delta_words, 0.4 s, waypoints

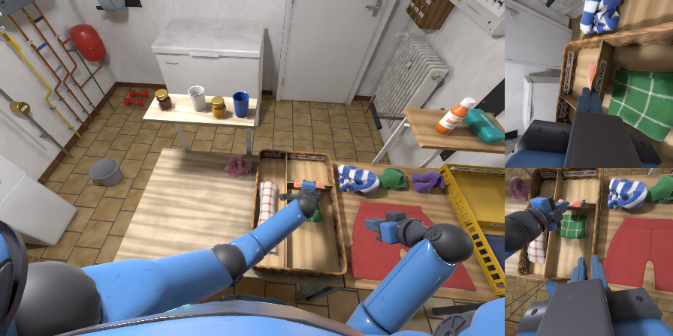R 362 633 250, -13 85 51, 98 5 17, 13. L 242 792 476, 33 62 72, -6 77 -64, 3. Base. Head 6 54. Camera 918, 0 81 58, 100 0 0

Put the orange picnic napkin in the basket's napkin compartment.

R right 0 L left 8 down 44 near 90 tipaway 3 open 1 B500500500
